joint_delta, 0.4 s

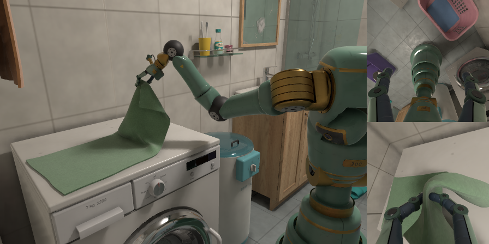R joints 128 147 -47 96 -142 98 -50, -171 -617 1065, -14 -75 -65, -79 48 -38, 2, tips 0 -7 95, 0 6 95. L joints 100 18 -69 101 -82 111 -4, 358 -4 1022, 0 0 -100, 0 -100 0, 83, tips 0 50 96, 0 -49 97. Torso joints 310. Camera 711 -394 1204, -95 -8 -30, -7 100 -3

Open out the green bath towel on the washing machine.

R500500500500500500500498t500523483i500469473
